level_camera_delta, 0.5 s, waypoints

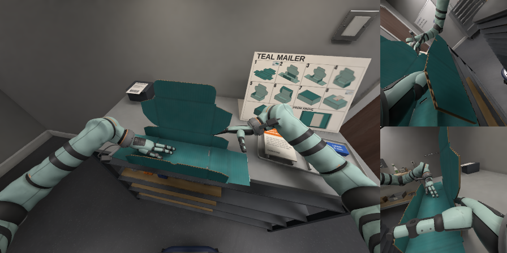R 124 376 255, -47 56 -68, -77 12 63, 81, tips 68 -22 80, 18 121 81, 3 129 86. L -148 451 271, 15 99 2, -99 16 -7, 24, tips 46 -88 62, 21 -119 81, 4 -130 84. Base. Head 0 31. Camera 1267, 0 71 70, 100 0 0

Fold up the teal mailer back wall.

R499501500500499500500t500500500i504500500m500500500 L501510490500488506485t500500500i501501502m502526520 B500500500 E499500
